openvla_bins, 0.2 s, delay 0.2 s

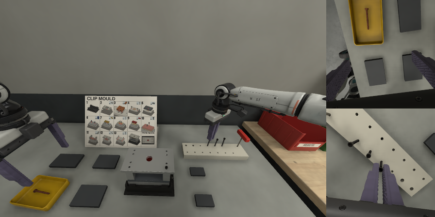R 252 151 576, 0 86 51, -83 29 -47, 9. L -400 182 378, 0 86 52, 3 -52 86, 128. Base. Camera 527, 0 -86 -51

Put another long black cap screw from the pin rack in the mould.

128 119 123 128 128 128 1 128 128 128 128 128 128 255 128 128 128
